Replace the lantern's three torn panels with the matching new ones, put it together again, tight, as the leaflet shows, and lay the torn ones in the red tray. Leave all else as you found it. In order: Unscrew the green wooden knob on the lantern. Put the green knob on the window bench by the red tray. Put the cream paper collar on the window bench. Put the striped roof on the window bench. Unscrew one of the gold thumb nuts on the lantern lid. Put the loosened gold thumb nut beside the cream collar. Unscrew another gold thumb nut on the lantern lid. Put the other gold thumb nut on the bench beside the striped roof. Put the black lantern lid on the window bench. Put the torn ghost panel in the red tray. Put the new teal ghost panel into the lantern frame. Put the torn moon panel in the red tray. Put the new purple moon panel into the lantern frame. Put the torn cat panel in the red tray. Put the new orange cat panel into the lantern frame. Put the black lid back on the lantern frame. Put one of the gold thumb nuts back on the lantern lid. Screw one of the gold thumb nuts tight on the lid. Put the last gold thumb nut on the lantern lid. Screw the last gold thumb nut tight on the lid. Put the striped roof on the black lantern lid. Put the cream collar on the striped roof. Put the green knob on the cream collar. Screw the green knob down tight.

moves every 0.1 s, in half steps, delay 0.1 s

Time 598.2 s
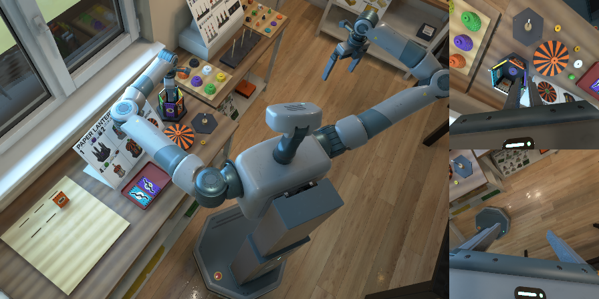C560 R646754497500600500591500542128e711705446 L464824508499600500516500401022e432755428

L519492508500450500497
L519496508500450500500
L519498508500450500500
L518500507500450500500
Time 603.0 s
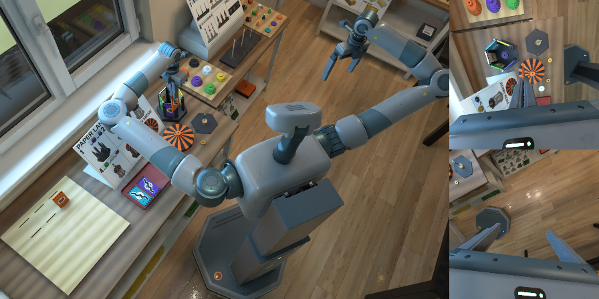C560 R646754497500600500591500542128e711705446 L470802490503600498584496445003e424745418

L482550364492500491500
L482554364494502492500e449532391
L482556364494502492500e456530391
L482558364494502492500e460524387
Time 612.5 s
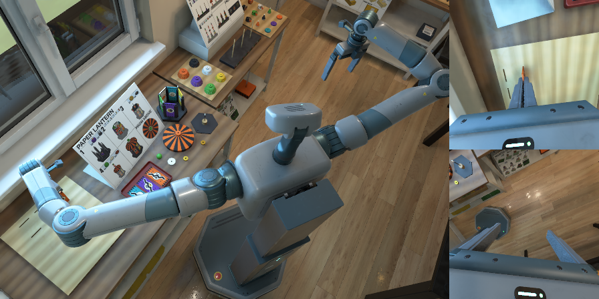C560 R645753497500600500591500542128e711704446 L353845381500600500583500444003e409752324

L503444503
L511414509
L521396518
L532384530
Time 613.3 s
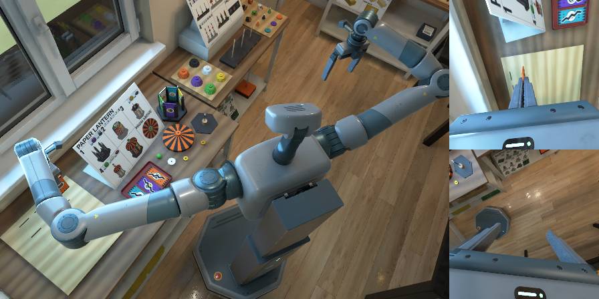C560 R645754497500600500591500542128e711704446 L359817389499600500583500444003e410748321

L551368548
L551368548
L554370551
L557376557
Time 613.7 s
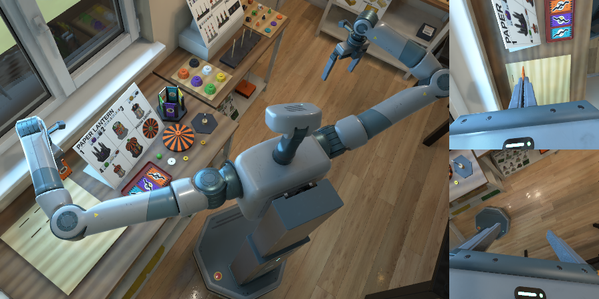C560 R645753497500600500591500542128e711704446 L367796397500600500583500445003e409747325

Re497498503 L563384562e484484565
L571404574e486482569
L580424584e487474573
L593452595500500500500
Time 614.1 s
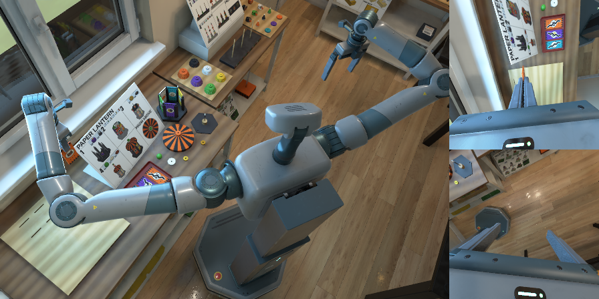C560 R645753497500600500591500542128e711704446 L377778408500600500583500445003e407745334

L599472600
L605490602e492488577
L606500604e494480584
L605504605501498498500e498470580
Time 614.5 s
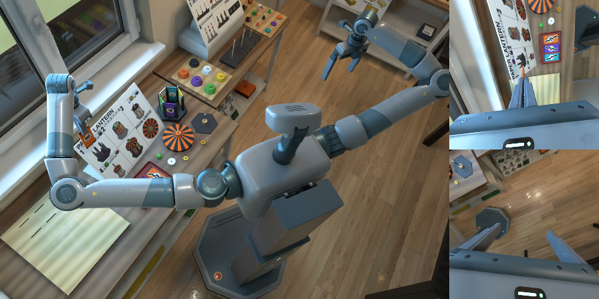C560 R646753497500600500591500542128e711704446 L392774424499600499583500445003e405742346

L603508607e501468585
L601512607e504466590
L601514607e508470596
L598520604
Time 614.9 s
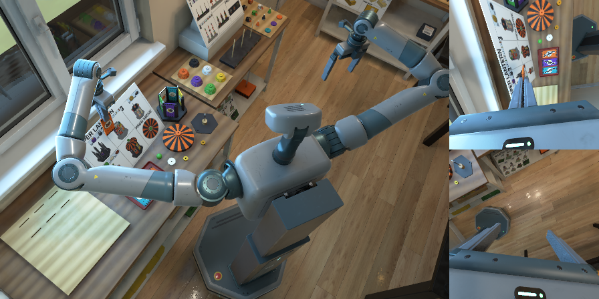C560 R646754497500600500591500542128e711705446 L409776442499600499584500445003e405737360

L598524604
L598532604
L598536604
L596538603
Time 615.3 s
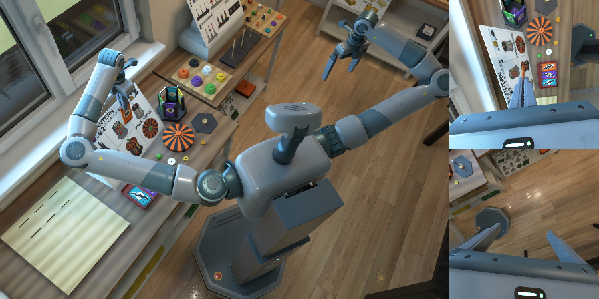C560 R646754497500600500591500542128e711705446 L425780459500600499584500445003e407735377

L593538600
L592536599
L592534599e544506611
L593536600e551504612
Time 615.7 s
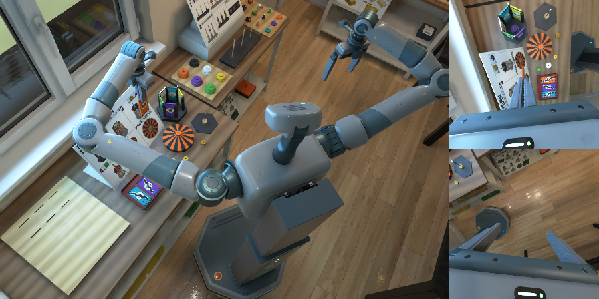C560 R646754497500600500591500542128e711705446 L440786475500600499584500445003e412736395

L596534600
L597534599
L600534598503498500500
L599536600
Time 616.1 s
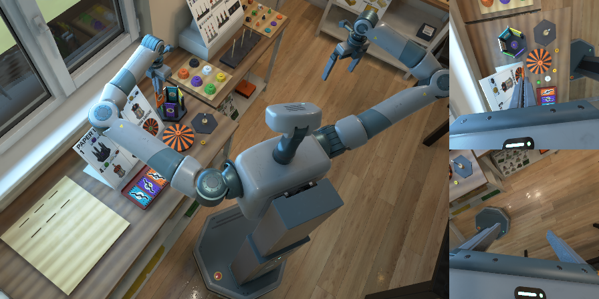C560 R646754497500600500591500542128e711705446 L455792492500600499584500445003e421737413

L597540602
L587552592
L571564577
L543572548
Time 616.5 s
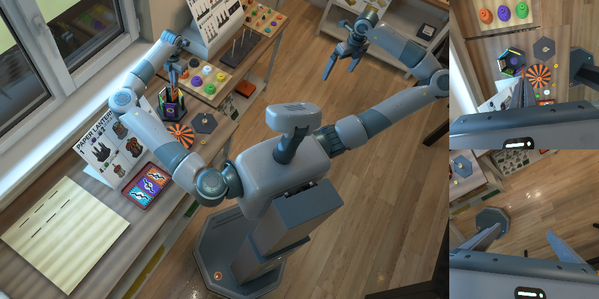C560 R646754497500600500591500542128e711705446 L471799508500600499584499446003e433740430

L520568523
L505556504
L500540497
L501522496
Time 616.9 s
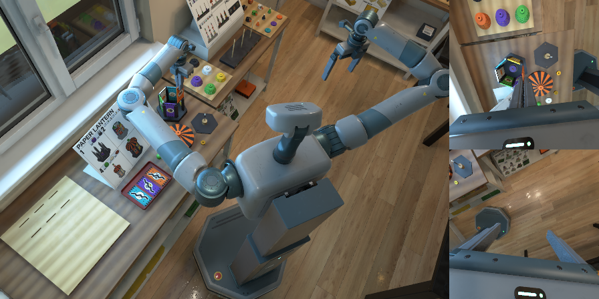C560 R646754497500600500591500542128e711705446 L475810513500600500584500446003e439746435

hold
L500502497
hold
hold
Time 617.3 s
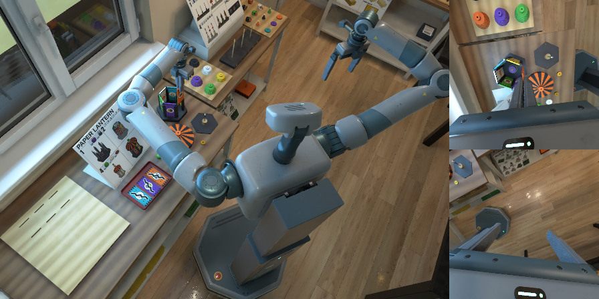C560 R646754497500600500591500542128e711705446 L475812512500600500584500446003e439747435

hold
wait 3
L498498496
hold
hold
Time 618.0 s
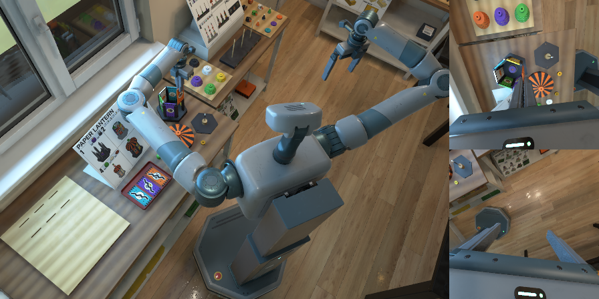C560 R646754497500600500591500542128e711705446 L475812512500600500584500446003e438747435

L493498499500498500500
L489500501
L489502501
L490504499
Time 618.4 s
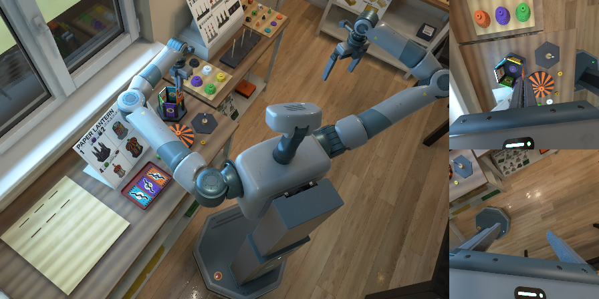C560 R646754497500600500591500542128e711705446 L474812513500600500585500447003e438747435

L494506498
L497508497
L497514497
L497518497
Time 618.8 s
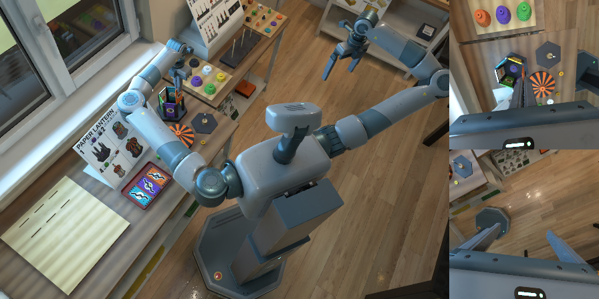C560 R646754497500600500591500542128e711705446 L473814513500600500585500447003e438748435

hold
L498508496
hold
hold
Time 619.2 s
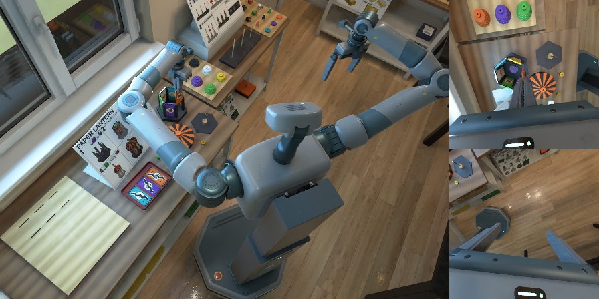C560 R646754497500600500591500542128e711705446 L473816513500600500585500447003e438749435

hold
L500522497
L500546497
L500566497
L500572497
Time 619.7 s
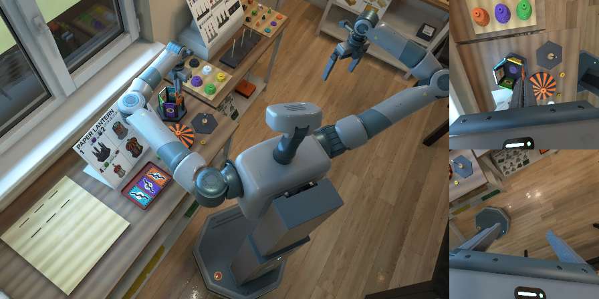C560 R646754497500600500591500542128e711705446 L473819513500600500585500447003e438751435

L498574496
L500574494
L500566497
L500558497
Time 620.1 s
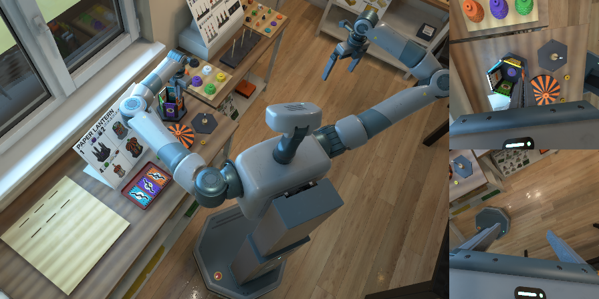C560 R646754497500600500591500542128e711705446 L473831513500600500585500447003e439758435

L500544497
L500532497
hold
hold
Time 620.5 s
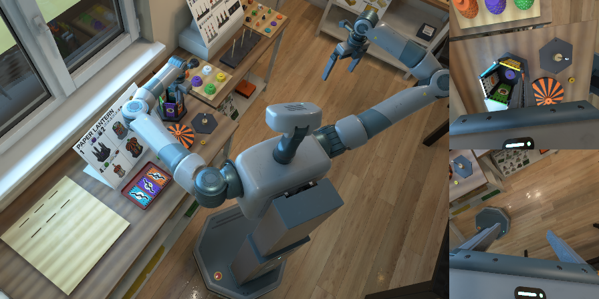C560 R646754497500600500591500542128e711705446 L473839513500600500585500447003e440762435

hold
hold
hold
L500510497500500500515
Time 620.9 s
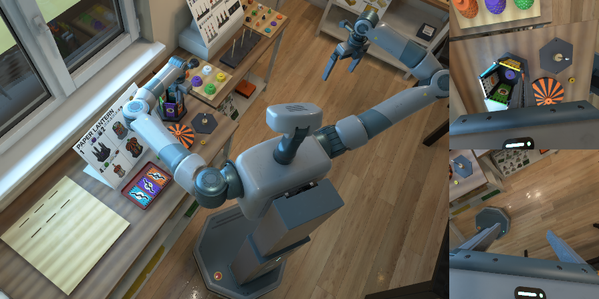C560 R646754497500600500591500542128e711705446 L473839513499600500585500447003e440762435

hold
L500504497
hold
hold
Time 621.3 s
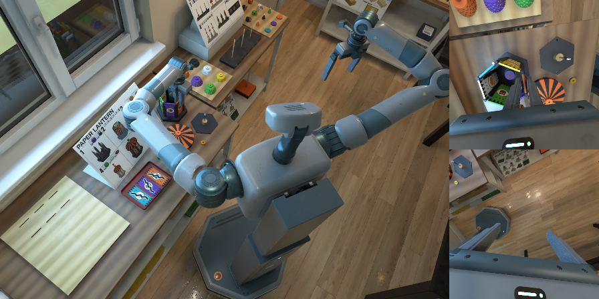C560 R646754498500600500591500542128e711705446 L473841513499600499585500447018e440763435

hold
hold
hold
L501466498
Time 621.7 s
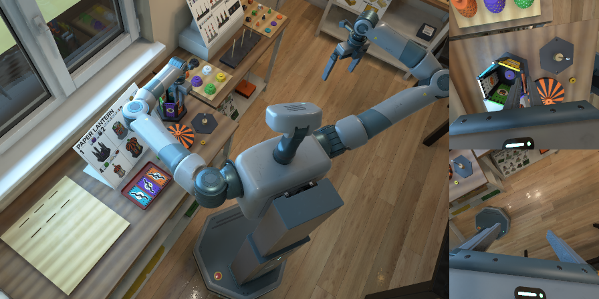C560 R646754497500600500591500542128e711705446 L473840513499600499585500447018e440763435

L504434498501498498503
L511408496501488498500
L521408491500478500507
L533432486500466500500
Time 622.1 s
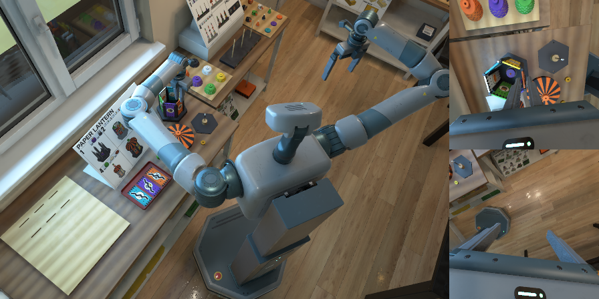C560 R646754497500600500591500542128e711705446 L474831513500600500586500450018e439759435

L543460484500458500511
L547486479500452500500
L548498481500450500503
L547504482498450499500
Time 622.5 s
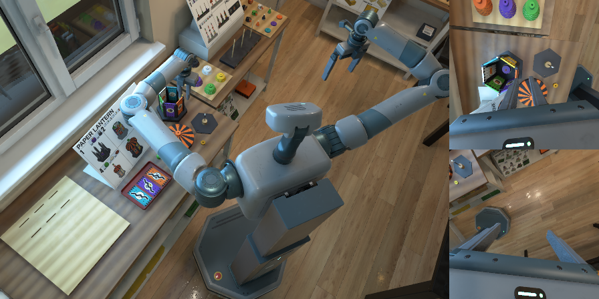C560 R646754497500600500591500542128e711705446 L481824511500600500596500471032e440755436

L546510484498450499503
L544516482498450499500e515506513
L544520482500450500500e515508513
L543524484500450500500e513514509
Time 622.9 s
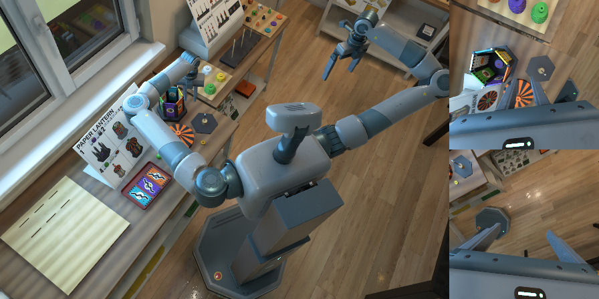C560 R646754497500600500591500542128e711705446 L488826508500600499600500499035e441756437

L541524485500450500504
L540526487500450500500
L539528488500450500500
L539530486500450500500
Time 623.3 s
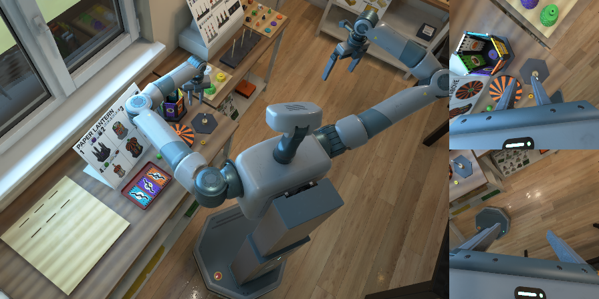C560 R646754497500600500591500542128e711704446 L495830506500600499596500527039e443758438

L540532484500450500504
L540532484501450498500
L539532486501450498500
L534534487500456500500
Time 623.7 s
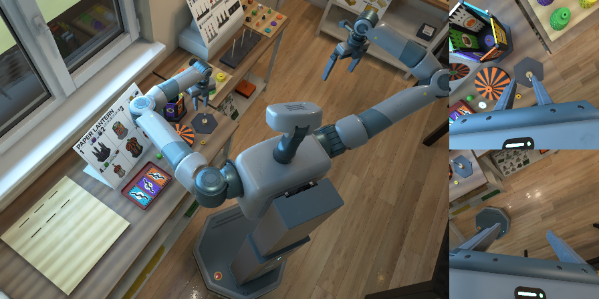C560 R646754497500600500591500542128e711705446 L502836505500600499585500552043e446762440

L530534489500462500500
L523534491500472500500
L516532493500480500500
L508522494
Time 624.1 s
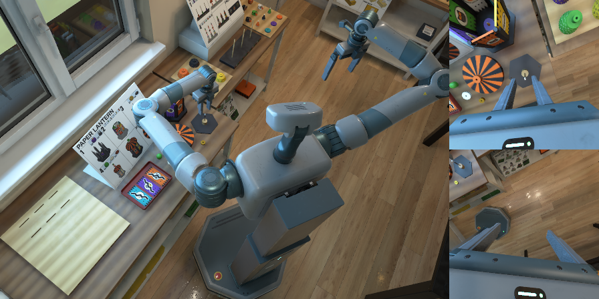C560 R646754497500600500591500542128e711704446 L506841503500600499573500569043e448766441

hold
L500502497
hold
hold
L498524499
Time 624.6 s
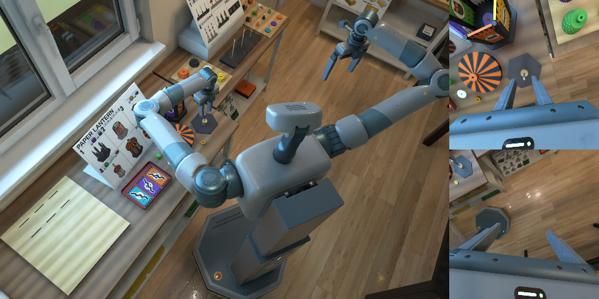C560 R646754497500600500591500542128e711704446 L507844503500600499570500571043e449768441

L498552499
L500578497
L500586497
L498584499503498500500
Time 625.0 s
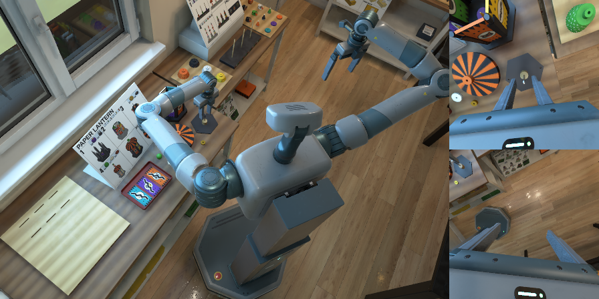C560 R646754497500600500591500542128e711704446 L507852503500600499570501571043e450772441

L498578499
L497562497
L500542497
L500524497
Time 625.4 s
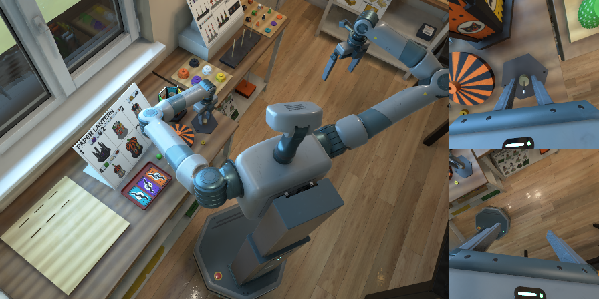C560 R646754497500600500591500542128e711704446 L507864503500600500570500572043e452779440

hold
hold
hold
L500498497500500500460
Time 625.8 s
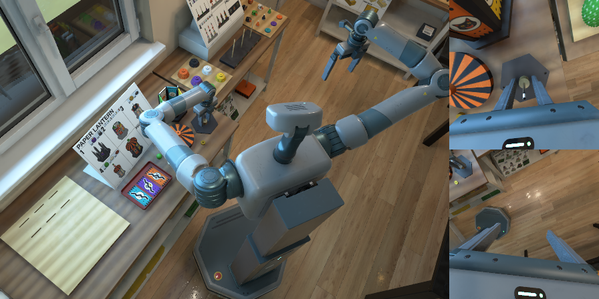C560 R646754497500600500591500542128e711704446 L507867503500600500570500572043e453781439

L498498499500500500460
L498498499500500500465
hold
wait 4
L500464497
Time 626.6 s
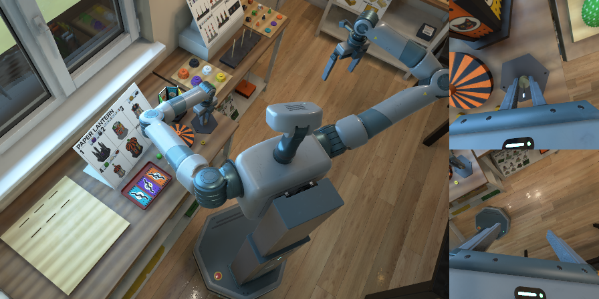C560 R646754497500600500591500542128e711704446 L507867503500600500570500572027e453781439

L500428497
L501388498
L503368497
L504356495
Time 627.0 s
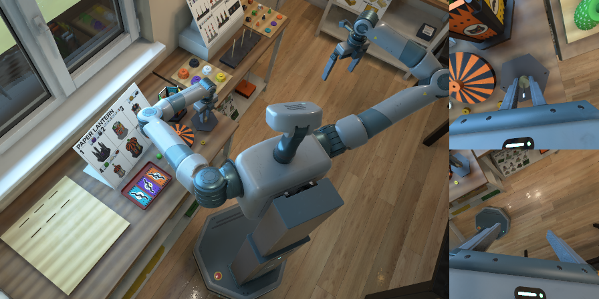C560 R646754497500600500591500542128e711704446 L507858503500600500570500572027e451777440

L504352495e488414514
L497354497
L485364503
L451392514
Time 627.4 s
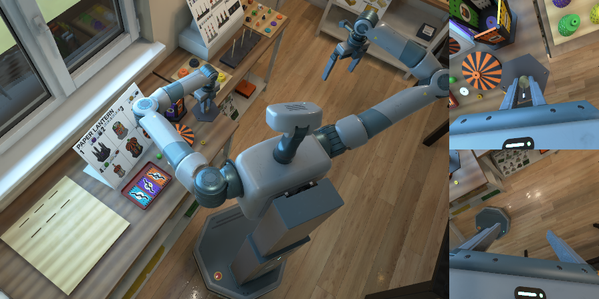C560 R646754497500600500591500542128e711704446 L508835503500600501570499572027e448764441

L417426526
L388458539
L372478546
L363488546
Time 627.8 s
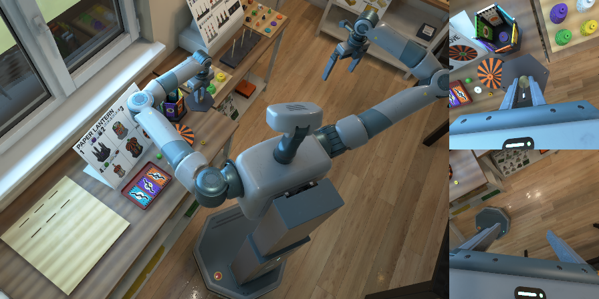C560 R646754497500600500591500542128e711704446 L497821507501600500570500572027e444755440

L360492546
L365496545
L371500543
L400514533
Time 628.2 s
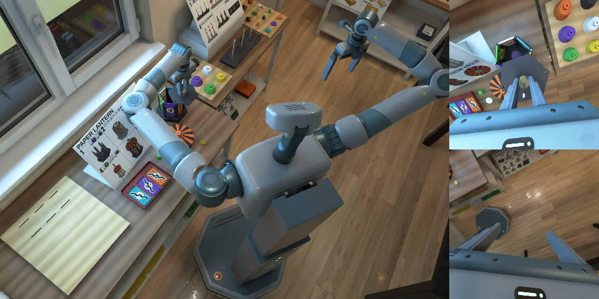C560 R646754497500600500591500542128e711705446 L476820515501600499570500572027e441754437

L434528522
L467534511
L485530505
L494518500
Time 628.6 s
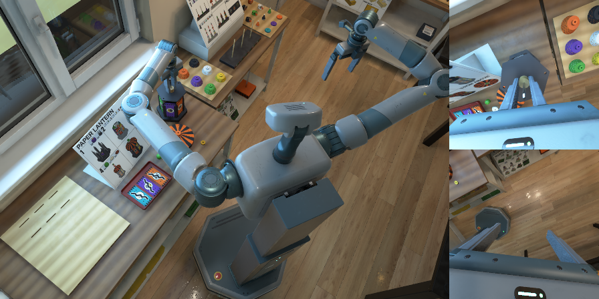C560 R646754497500600500591500542128e711705446 L463823520501600500570500572027e441755437

hold
hold
hold
hold
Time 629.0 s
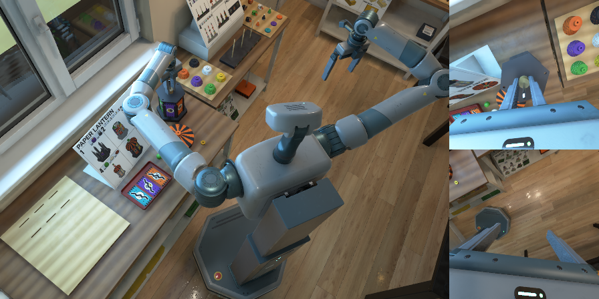C560 R646754497500600500591500542128e711705446 L462826520500600500570500572027e441756437

L501500498500498500500
L500502500
L500504500
L498508499
L498514499
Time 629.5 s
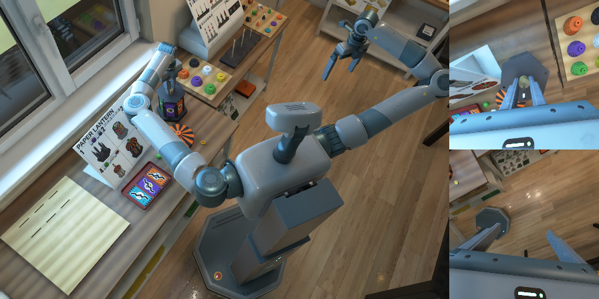C560 R646754497500600500591500542128e711705446 L462827521500600500569500572027e442756437

L498518499
L498514499
hold
hold
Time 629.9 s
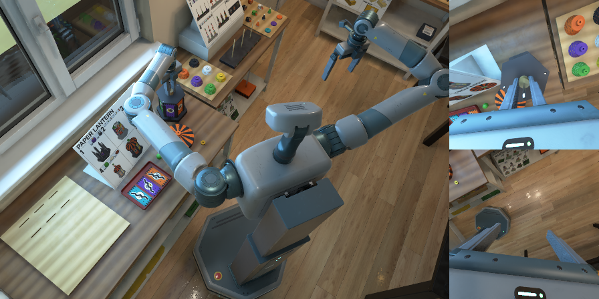C560 R646754497500600500591500542128e711705446 L462829521500600500569500572027e442758438

hold
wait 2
L501498496499500510500
L503496497499502517500
L503498497496502517500
